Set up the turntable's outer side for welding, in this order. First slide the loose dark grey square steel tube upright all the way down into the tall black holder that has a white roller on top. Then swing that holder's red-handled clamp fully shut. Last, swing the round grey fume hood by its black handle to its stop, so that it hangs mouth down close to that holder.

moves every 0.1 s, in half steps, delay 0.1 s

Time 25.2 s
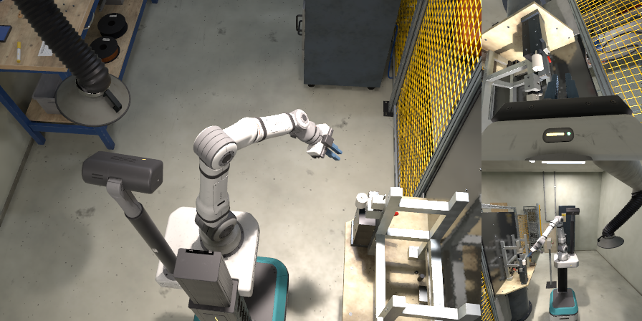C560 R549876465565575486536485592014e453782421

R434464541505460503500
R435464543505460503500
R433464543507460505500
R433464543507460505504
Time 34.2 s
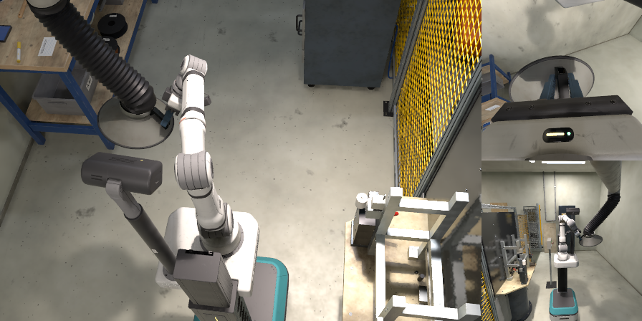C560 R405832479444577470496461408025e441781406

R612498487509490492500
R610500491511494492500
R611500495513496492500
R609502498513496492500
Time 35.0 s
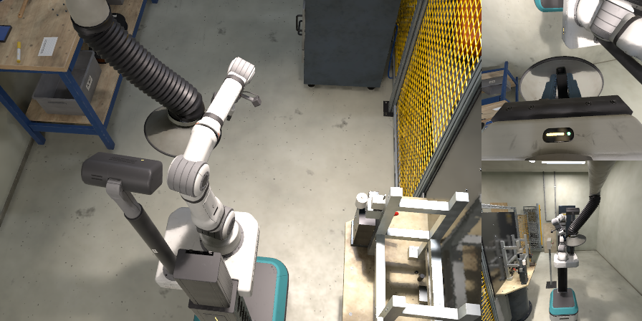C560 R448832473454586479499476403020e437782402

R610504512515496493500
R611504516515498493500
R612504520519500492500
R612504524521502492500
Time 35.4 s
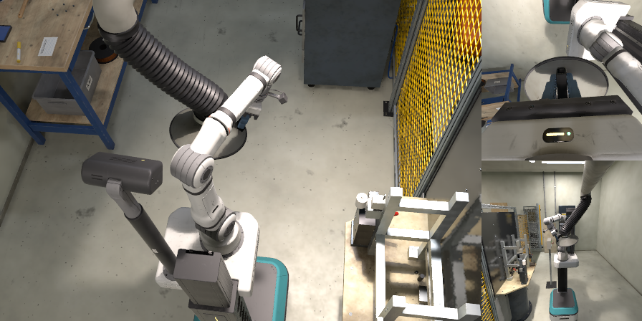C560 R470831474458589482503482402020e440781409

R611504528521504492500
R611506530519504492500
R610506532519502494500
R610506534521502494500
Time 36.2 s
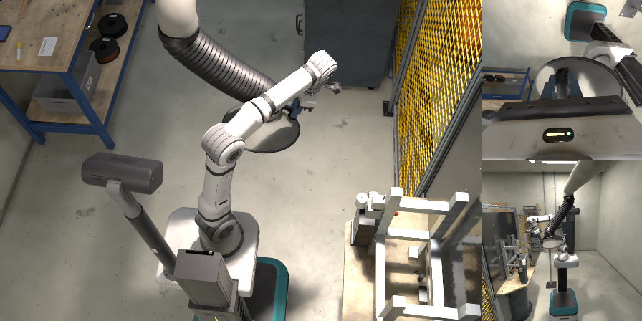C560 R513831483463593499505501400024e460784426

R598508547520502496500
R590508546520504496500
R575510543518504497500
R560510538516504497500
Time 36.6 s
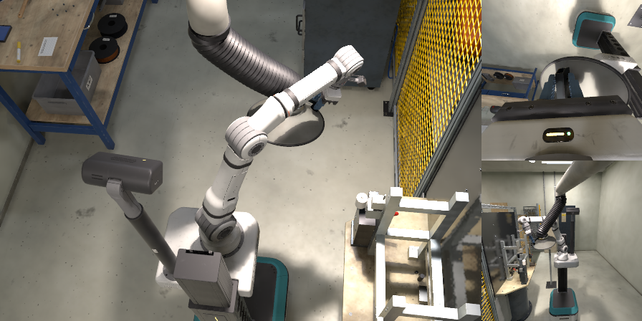C560 R532830490464593507506509401026e476790435

R545510532514504497500
R531510525
R518512519
hold
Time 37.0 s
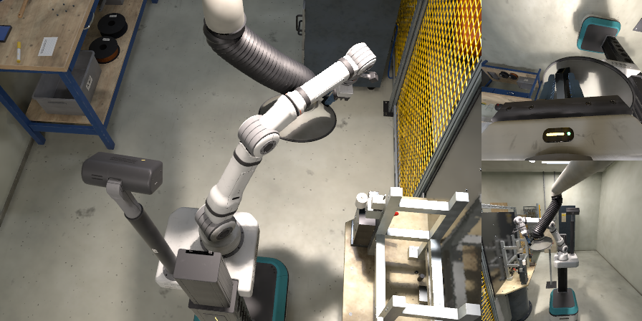C560 R540830494465593510506513401026e485796439

R502512512
hold
R502510510506504499514
R501506508502502500507
R501502504500500500512
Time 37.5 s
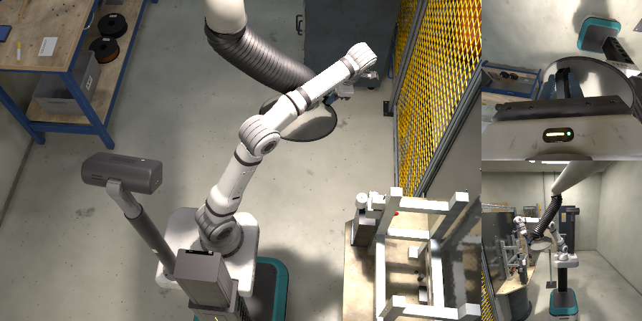C560 R540830494465593511506514401026e485796439

hold
R497494496502502500512
R497496507512510500500
R499494514522520500519
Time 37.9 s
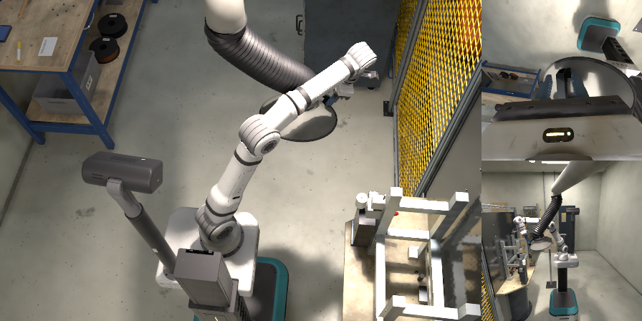C560 R540830494465593510506513401043e485796439

R500482512528526499500
R503474507529528501515
R506472509529528501500
R508472509529528501516
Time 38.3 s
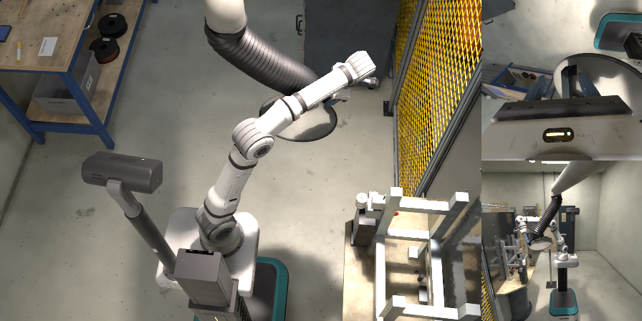C560 R540827497468589531491530405070e480792433

R507470507528528499500
R507470505528528499516
R505472505529526501500
R505474505529526501515
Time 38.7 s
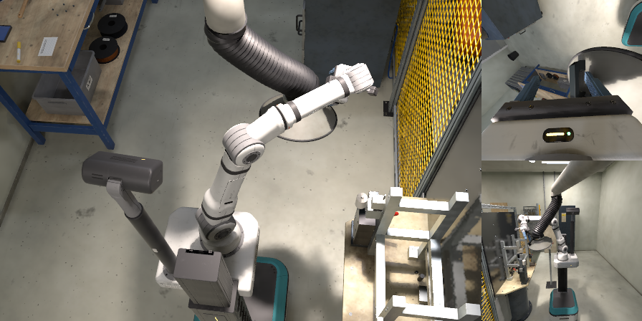C560 R541821498478579557471550419098e471787425

R503474504528528499500
R500476502528528499500
R496478501529528501500
R493480505529526501500
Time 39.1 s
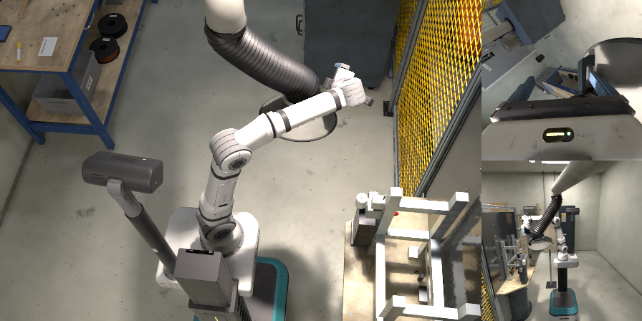C560 R542817499489568573458563434110e464784420

R494486511518516501500
R499492518508504499500
R513498524502498500500
R524500528502494498500
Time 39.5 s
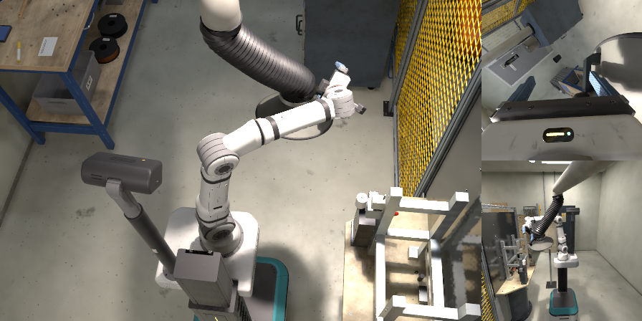C560 R541814500497558582452571448110e457783417

R529500537504492497500
R532498543505490495500
R533498547509490494500
R536498548509490492500
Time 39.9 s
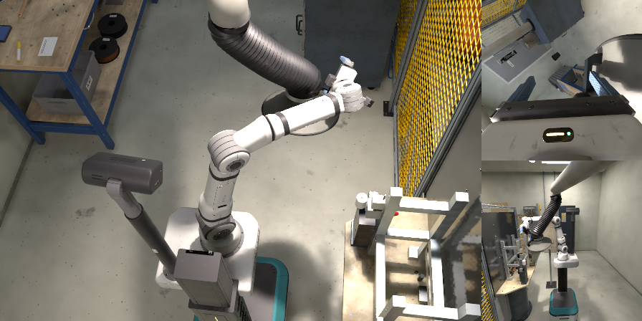C560 R546813505494557582456572447110e465785421

R534498549511490492500
R534498549511490492500
R532498549511488492500
R532498549512488490500
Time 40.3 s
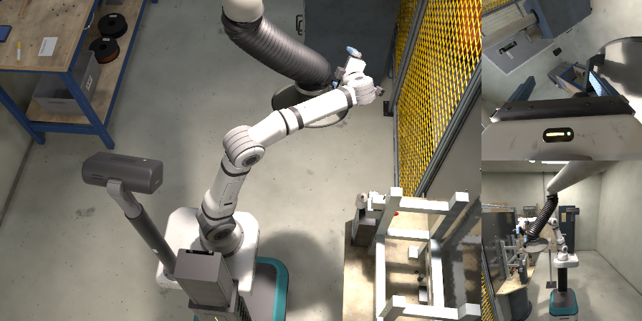C560 R553812513490552585464577448110e475788426

R532498551512488490500
R532498549512490490500
R530498549514490489500
R530498549516488489500
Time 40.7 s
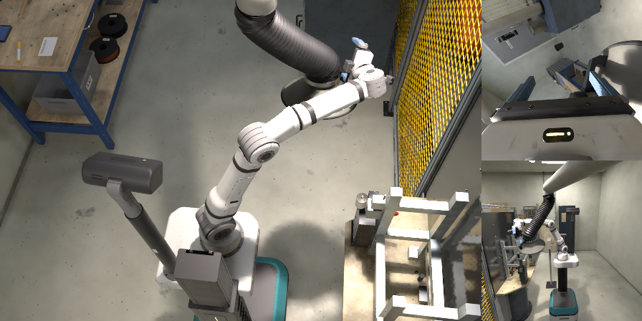C560 R560811521486548587474583450110e485794432

R528498552516488489500
R530498551516490487500
R528500552516490487500
R526500550516488487500
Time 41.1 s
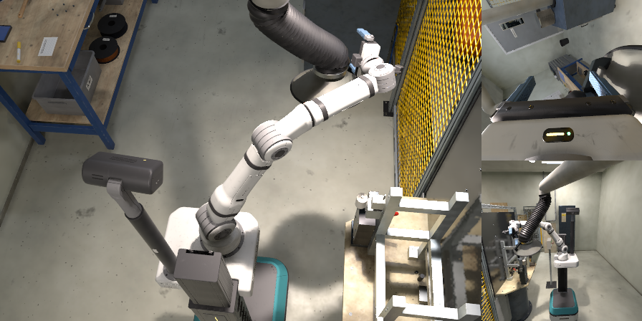C560 R566810530482540590485589457110e494801437

R526500552518488486500
R526500552518490486500
R524500550518490486500
R521502547518490486500
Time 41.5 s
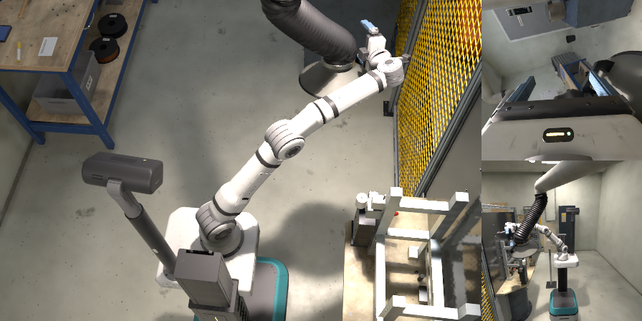C560 R572809539479533592497594466110e504810443

R518506541516492489500
R515508536515494491500
R509510529511496494500
R507510525507498495500
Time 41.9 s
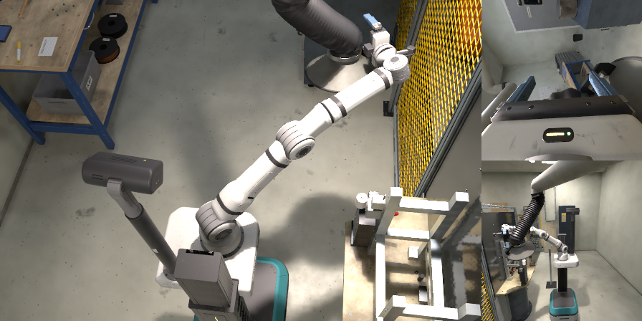C560 R575809545475525594507597476110e511821449

hold
hold
hold
hold
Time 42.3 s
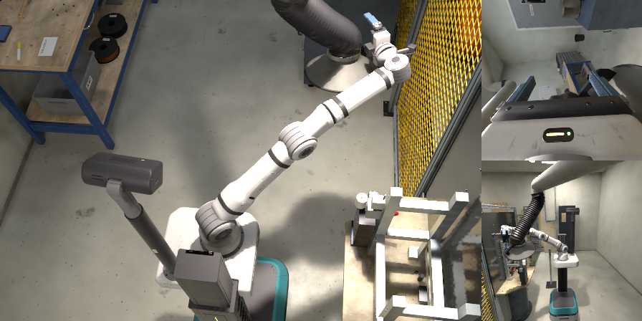C560 R576809547475524594509597477110e513824450

R505496495
R509486474
R513472439502500502500
R512460410500500502500
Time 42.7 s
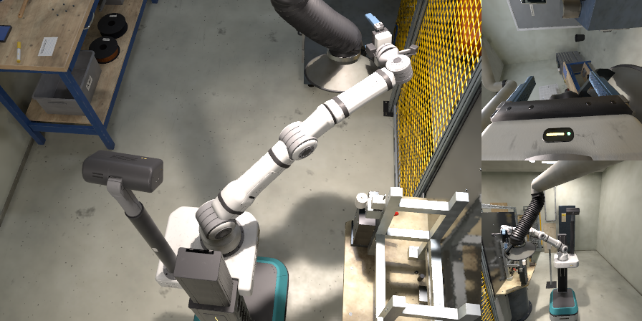C560 R577808544475524594509597478110e513823449

R507460395497502505500
R501466396493504507500
R497470397491504508500
R498470401491502506500
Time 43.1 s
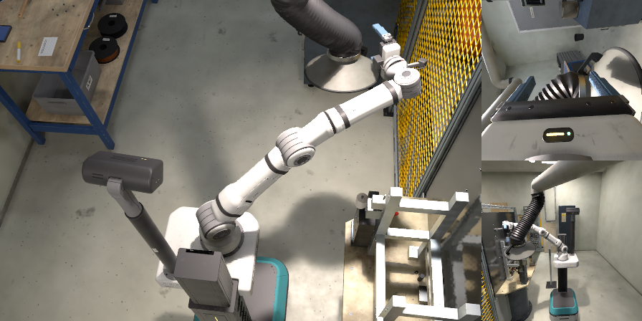C560 R578800523476525594505597475110e510814438

R498476415491502506500
R499480431493502505500
R496486448
R499490464496500503500
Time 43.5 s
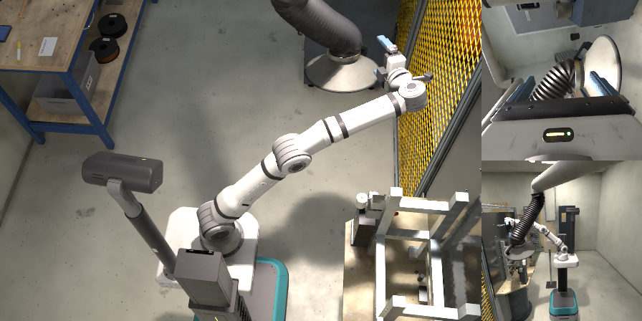C560 R578796507477529593501595470110e507808430

R501494482
hold
hold
hold
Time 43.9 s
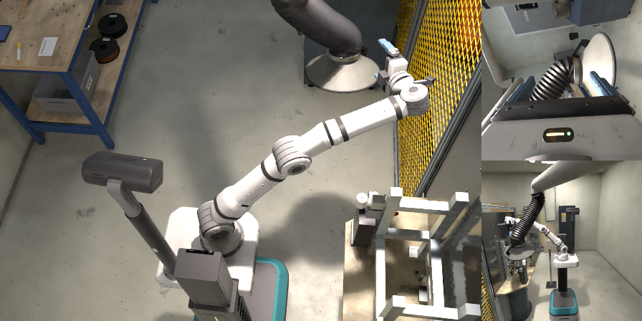C560 R578795503476530592500595469110e507808428

hold
hold
hold
hold
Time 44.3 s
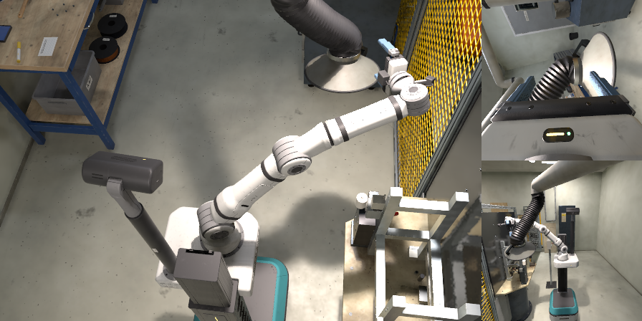C560 R578795503476530592500595469110e507808428

hold
hold
hold
hold
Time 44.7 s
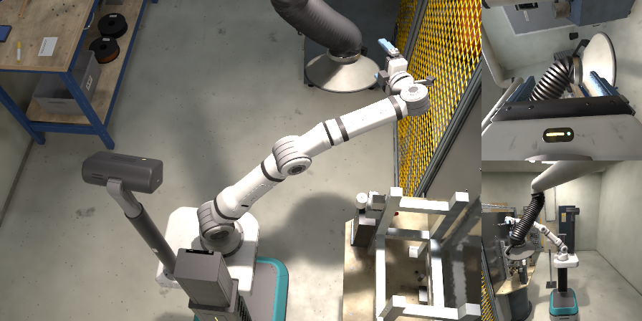C560 R578795503476530592500595469110e507808428

done
